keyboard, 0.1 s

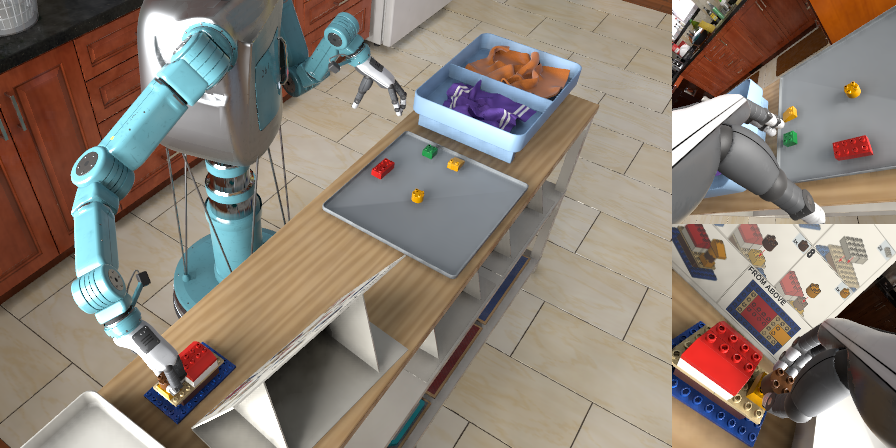R -286 1060 648, 2 100 -1, 79 -2 -62, 25, tips 14 26 124, 21 66 125, 4 66 125. L 135 966 1403, 0 100 0, -98 0 20, 96, tips 15 12 123, 21 -106 124, 4 -106 125. Base. Camera 1915, 2 71 71, 100 -3 0

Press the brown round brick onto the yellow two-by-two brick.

R> a1 f1 x15
